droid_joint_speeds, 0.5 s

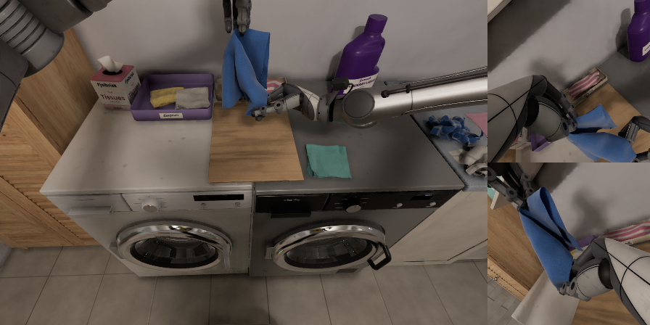R joints 89 65 -100 121 130 14 41, 607 -33 198, -18 93 -32, 98 19 0, 0, tips 17 43 135, 26 55 136, 6 54 135, -11 51 131. L joints 95 36 -56 96 70 -101 75, 679 4 358, -10 0 -100, -100 0 10, 0, tips 18 -47 132, 25 -61 135, 6 -58 134, -11 -54 131. Torso joints 703. Base. Head 0 49. Camera 134 -1 548, 66 0 -76, 0 -100 0

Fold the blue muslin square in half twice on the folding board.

[0.69, 0.16, -0.50, 0.05, 0.23, -0.29, -0.15, 1.00, 0.000, 0.000, 0.000, 0.000, 0.000, 0.000, 0.000, 0.000, 0.000, 0.000, 0.000, 0.000, 0.00, 0.00, 0.00, 0.00, 0.00, 0.00, 0.00, 1.00, 0.000, 0.000, 0.000, 0.000, 0.000, 0.000, 0.000, 0.000, 0.000, 0.000, 0.000, 0.000, 0.000, 0.000, 0.000, 0.000, 0.00, 0.00]
